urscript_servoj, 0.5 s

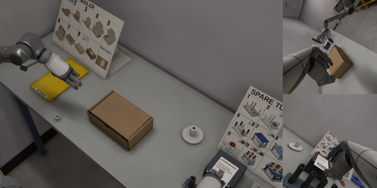R joints 3 23 20 121 32 -57 -4, 599 -484 125, 57 0 -82, 82 0 57, 30, tips 15 27 134, 26 73 135, 7 73 135, -11 43 72. L joints 38 68 -36 127 88 -48 -41, 574 186 181, 40 -17 -90, 4 98 -17, 30, tips 15 -27 134, 25 -74 135, 6 -73 135, -11 -43 71. Torso joints 763. Base. Camera 61 -630 1202, 49 42 -76, 65 -76 0
servoj([0.0512, 0.3974, 0.3542, 2.1057, 0.5498, -0.9985, -0.0728]) # right
rq_move(182) # right
set_thumb([0.015, 0.027, 0.134]) # right
set_index([0.026, 0.073, 0.135]) # right
set_middle([0.007, 0.073, 0.135]) # right
set_ring([-0.011, 0.043, 0.072]) # right
servoj([0.6623, 1.1816, -0.6221, 2.2226, 1.5286, -0.8455, -0.7154]) # left
rq_move(180) # left
set_thumb([0.015, -0.027, 0.134]) # left
set_index([0.025, -0.074, 0.135]) # left
set_middle([0.006, -0.073, 0.135]) # left
set_ring([-0.011, -0.043, 0.071]) # left
set_torso([0.763])
set_base([0.000, 0.000, 0.0000])

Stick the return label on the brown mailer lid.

servoj([0.0949, 0.3780, 0.3117, 1.9583, 0.5337, -0.9088, -0.1212]) # right
set_thumb([0.015, 0.028, 0.134]) # right
servoj([0.6617, 1.1823, -0.6215, 2.2236, 1.5288, -0.8448, -0.7152]) # left
set_index([0.026, -0.073, 0.135]) # left
set_ring([-0.011, -0.044, 0.071]) # left
set_base([0.000, 0.000, -0.0004])
